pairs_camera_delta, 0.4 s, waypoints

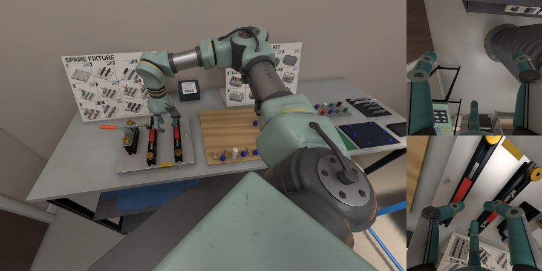R -156 -44 637, -1 66 75, -98 13 -13, 42, tips 0 -29 147, 25 14 147, -25 15 147. L -436 222 108, 0 66 75, 73 -51 45, 142, tips 0 82 147, 71 -41 147, -71 -41 147. Base. Head -43 49. Camera 552, 0 -66 -75

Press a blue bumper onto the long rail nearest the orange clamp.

R: position x=+108 y=-24 z=+12 rotation rx=-0.1 ry=+0.1 rz=-0.1 grip=-19 thumb thumb_x=+0 thumb_y=+7 thumb_z=-1 index index_x=-7 index_y=-5 index_z=-2 middle middle_x=+8 middle_y=-5 middle_z=-2 | L: position x=+1 y=-1 z=+0 rotation rx=+0.0 ry=-0.1 rz=+0.1 | base forward=+0 left=+0 turn_left=+0.0
